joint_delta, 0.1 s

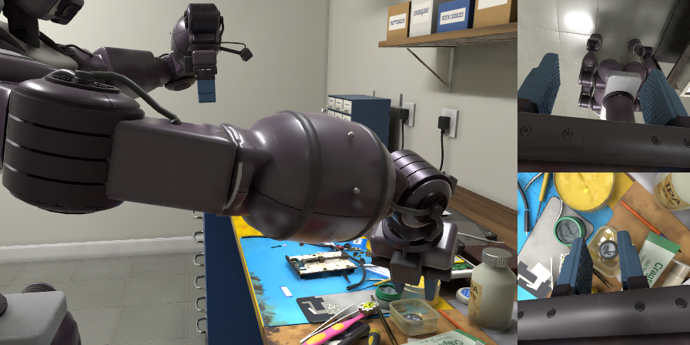R joints 81 76 -57 75 106 -54 140, 822 -394 66, 32 39 -86, 77 -64 0, 29. L joints 98 70 -39 129 100 -108 80, 567 172 281, 4 -1 -100, -5 -100 1, 84. Torso joints 104. Camera 529 -917 346, 14 96 -23, 99 -15 0

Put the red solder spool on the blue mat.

R508553504558515488524531 L471556448510421596390486
